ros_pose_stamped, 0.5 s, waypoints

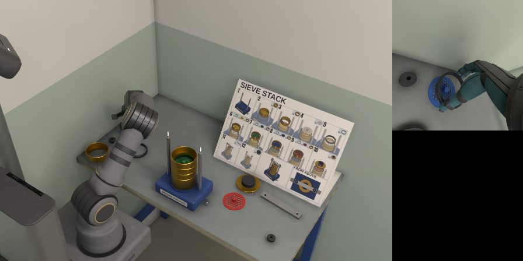R 505 271 42, 0 0 -100, 59 81 0, 70, tips 13 -8 104, 18 74 105, 3 76 105. Base. Camera -506 -713 1207, 63 42 -65, 56 -83 1
pose: {position: {x: 0.5054, y: 0.2709, z: 0.0419}, orientation: {x: 0.308, y: 0.951, z: 0.001, w: 0.002}}
gripper: {position: 0.0700}
thumb: {thumb_x: 0.0129, thumb_y: -0.0076, thumb_z: 0.1041}
index: {index_x: 0.0183, index_y: 0.0744, index_z: 0.1053}
middle: {middle_x: 0.0030, middle_y: 0.0755, middle_z: 0.1054}
base: {forward: 0.0000, left: 0.0000, turn_left: 0.000}

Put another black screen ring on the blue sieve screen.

pose: {position: {x: 0.4999, y: 0.2719, z: 0.0359}, orientation: {x: 0.302, y: 0.953, z: 0.001, w: -0.001}}
gripper: {position: 0.0551}
thumb: {thumb_x: 0.0142, thumb_y: 0.0170, thumb_z: 0.1069}
index: {index_x: 0.0168, index_y: 0.0572, index_z: 0.1037}
middle: {middle_x: 0.0031, middle_y: 0.0691, middle_z: 0.1050}
base: {forward: 0.0002, left: 0.0002, turn_left: 0.000}
